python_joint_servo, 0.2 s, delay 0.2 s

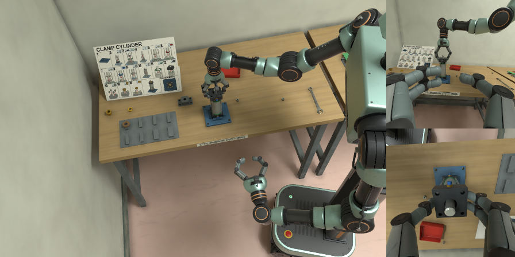R joints 40 2 57 1 -96 -22, 619 -252 1036, 0 0 -100, 93 36 0, 54, tips 0 -36 145, 12 35 146, -12 35 146. L joints -11 11 84 114 -73 -20, 422 94 1081, 37 -92 11, -93 -37 0, 29, tips 0 24 129, 12 -23 131, -12 -23 131. Torso joints 943. Base. Camera 395 754 2317, 19 -52 -84, -97 -21 -9
right.servo_j([0.696, 0.028, 0.990, 0.024, -1.680, -0.379])
right.gripper.move(0.054)
right.move_thumb(0.000, -0.036, 0.145)
right.move_index(0.012, 0.035, 0.146)
right.move_middle(-0.012, 0.035, 0.146)
left.servo_j([-0.188, 0.190, 1.459, 1.982, -1.266, -0.351])
left.gripper.move(0.029)
left.move_thumb(0.000, 0.024, 0.129)
left.move_index(0.012, -0.023, 0.131)
left.move_middle(-0.012, -0.023, 0.131)
torso.move(0.943)
base.move(0.000, 0.000, 0.000)

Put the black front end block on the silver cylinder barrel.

right.servo_j([0.696, 0.028, 0.975, 0.024, -1.664, -0.380])
right.gripper.move(0.039)
right.move_thumb(0.000, -0.014, 0.139)
right.move_index(0.012, 0.017, 0.142)
right.move_middle(-0.012, 0.017, 0.142)
left.move_index(0.012, -0.022, 0.131)
left.move_middle(-0.012, -0.023, 0.130)
